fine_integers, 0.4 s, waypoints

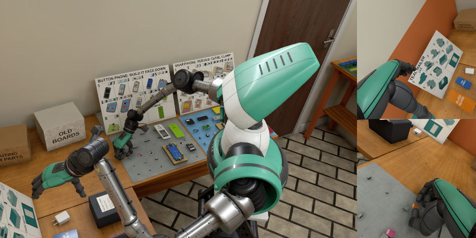R 471 -307 820, -17 15 -97, 69 73 -1, 7, tips 17 31 106, 18 63 108, 6 43 74, -9 40 66, -21 39 59. L 530 276 1293, 0 0 -100, -100 0 0, 96, tips 15 12 123, 21 -106 124, 4 -106 125, -13 -107 122, -28 -104 102. Base. Camera 237 854 2098, 0 -76 -64, -99 -8 11
47051,-30720,82032,-10776,-27142,-1118,707,1740,3089,10625,1787,6289,10835,591,4303,7442,-941,4002,6571,-2147,3895,5941,53024,27643,129263,22210,-22209,-7,9600,1505,1199,12309,2111,-10566,12423,396,-10621,12529,-1255,-10689,12154,-2813,-10440,10220,0,0,0

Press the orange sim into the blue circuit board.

47010,-30769,81564,-10793,-27151,-1088,670,1748,3083,10618,1784,6249,10829,586,4320,7471,-940,4002,6578,-2126,3900,5984,53013,27633,129289,22212,-22208,-4,9600,1502,1198,12309,2112,-10565,12424,396,-10619,12530,-1256,-10691,12154,-2813,-10439,10221,-1,19,1
